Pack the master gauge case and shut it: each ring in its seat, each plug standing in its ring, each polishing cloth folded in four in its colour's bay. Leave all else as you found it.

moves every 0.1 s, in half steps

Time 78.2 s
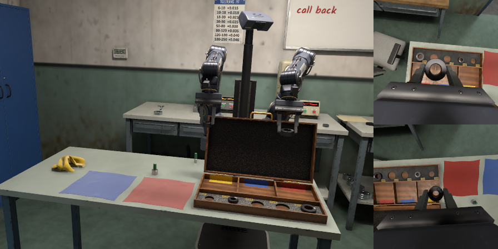C514 R523580570496595470401500514037e538508665 L603582553491588454402500519053e645508647

R508582465e516530445 L495582468
R509584467e512532446 L495582470
R509584467e510536446 L497582472
R511586467e509540442 L498584474
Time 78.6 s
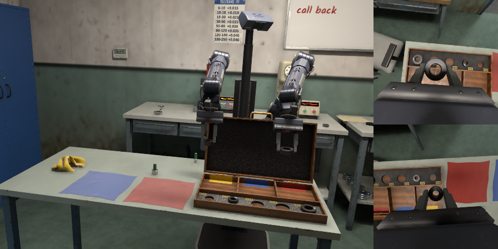C514 R524599562496595470401500514037e541514654 L602600546491588454402500519053e641513637

R511584467e509544444 L498584474
R509584469e508546445 L498582474
R507588470e505552443 L497584472
R507586468e503554444 L495582470
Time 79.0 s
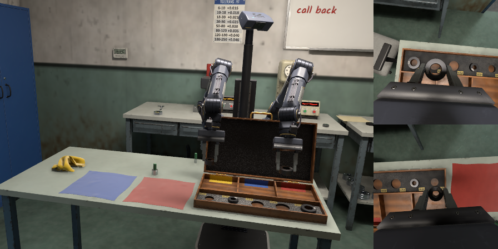C514 R526617555496595470401500514037e543524643 L602619540491588454402500519053e636521626

R507582468e502556448 L496580472
R504568474e502550456 L495564479
R504552483e500540467 L496548484
R504524493e500524482 L498520492
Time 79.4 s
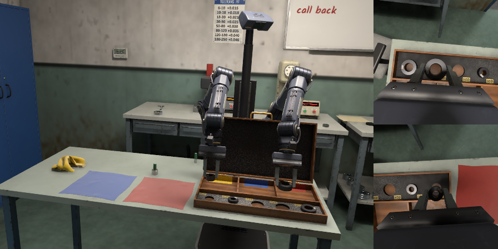C514 R527631550496595470401500514037e543533634 L601632535491588454402500519053e632529617

R500506500e500512492 L500504500
Re499504496
L499496504
R499500502 L499500502
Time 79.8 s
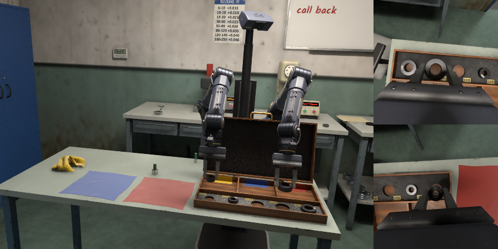C514 R527631550496595470401500514037e543534633 L601632535491588454402500519053e632530617

R500512502500498500500 L499510504
R501526504 L499524504
R500542502 L499540504
R498552500498500499500 L499550504
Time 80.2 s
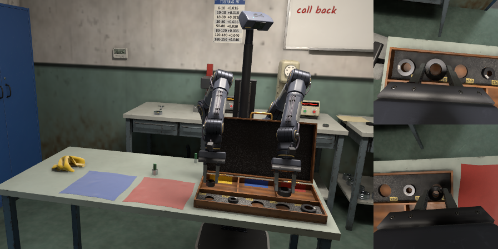C514 R528638549496595470401500513037e543536632 L601638535491588454402500519053e630532615

R498552500 L501550506
R497542505 L499542506
R499534506 L499532504
R497526505 L499528504
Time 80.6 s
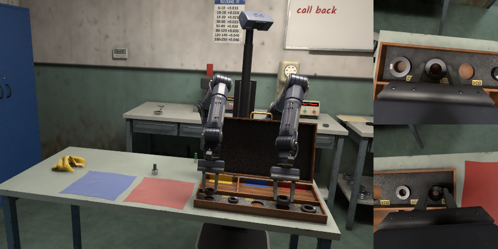C514 R527647550497595469401501513037e542541628 L601648535491588454402500519053e627537612

R499520502 L501520504
R499514502 L501514504
L500504502
hold
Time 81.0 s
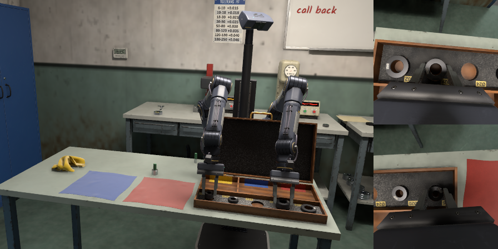C514 R527650550497595469401501513037e542543627 L601651535491588454402500519053e626539610

hold
R499498502
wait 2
R499496502
R496496501
hold
R499498502
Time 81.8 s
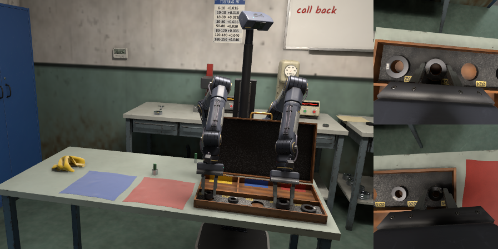C514 R526650549497595469401501513037e541543627 L601651535491588454402500519053e626539610

hold
hold
R502498501 L500498502
R502500501 L499502502
R505502503 L499504502
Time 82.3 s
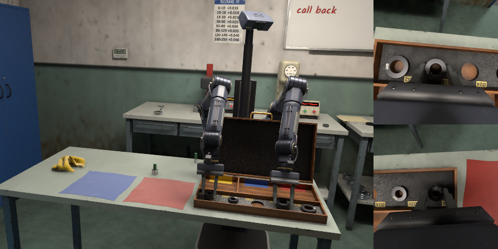C514 R527650549497595469401501513037e541544627 L601651535491588454402500519053e626539610

R505502503 L499502502
L500502502
R500498502 L500504502
L499504502
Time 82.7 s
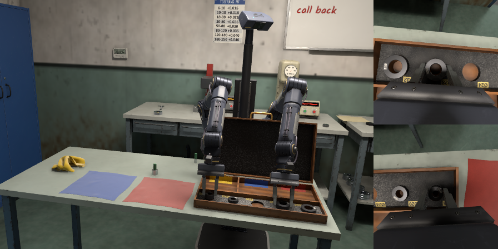C514 R527650549497595469401501513037e542544627 L601653535491588454402500519053e625540610

L499502502
L499500502
L499500502500502502500
hold
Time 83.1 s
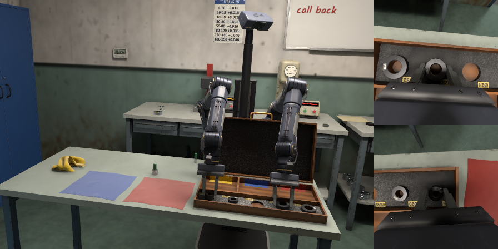C514 R527650550497595469401501513037e542544627 L601653535490588454402500519053e625541609

hold
R499500502
R499502502 L500502502
R499504502
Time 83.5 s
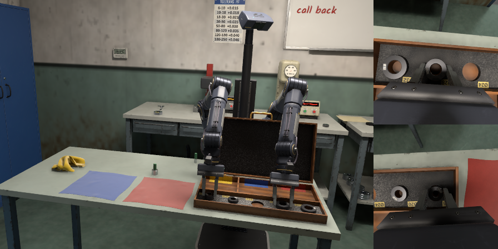C514 R527651550497595469401501513037e542544627 L601653535490588454402500520053e626541609

R500502502
R500504502
R500506502
R500508502
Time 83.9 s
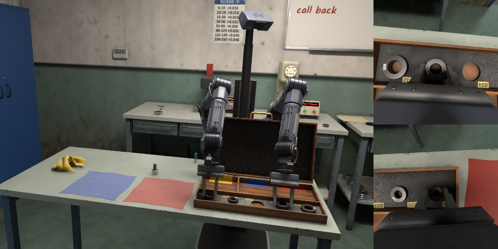C514 R527652549497595469401501513037e542545626 L601653535490588454402500520053e626541609

hold
R501506504
hold
hold
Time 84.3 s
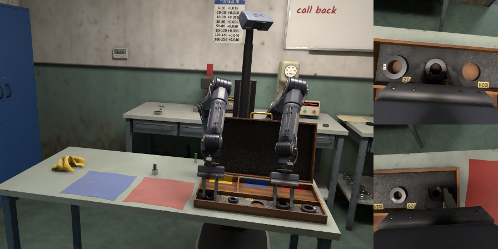C514 R527652549497595468401501513037e542545626 L601653535490588454402500520053e626541609

hold
R501496506 L498502500500500500515
R501492506
R501486506
R501484504
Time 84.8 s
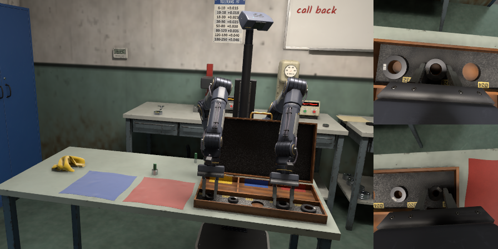C514 R527651549497595469401501513036e542545626 L601653535491588454402500519056e625541609

R500486502494500499500 L500502502
R500492502488500501500
R500494502482500502500
R500494502480500501500
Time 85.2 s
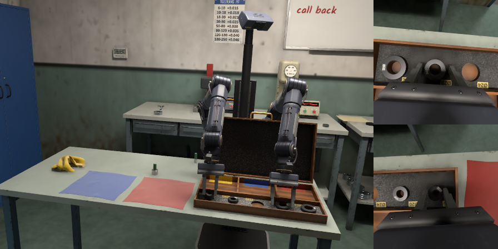C514 R527650549496593462401502513036e541542628 L600653535491588454402500520068e625541609

R501494504478500501500
R501494504478500501500
R501494504480500501500
R500496502482502500500
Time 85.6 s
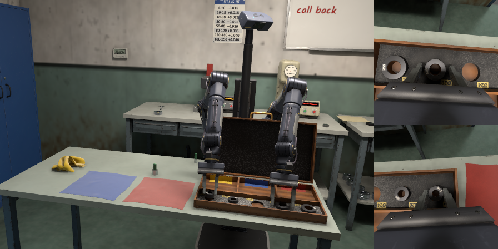C514 R528649550496586449401503513036e538538630 L600653535491588454402500520068e625541609

R500500502
R503506503496500501500
R500506502
hold
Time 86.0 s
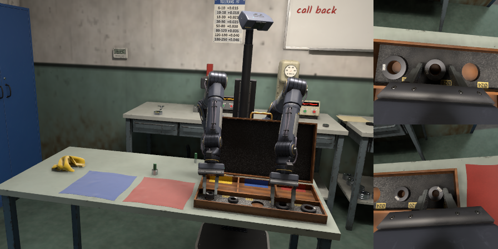C514 R528650550495583444401503513036e536538630 L600653535491588454402500520068e625541609

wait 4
R500496502
hold
hold
hold
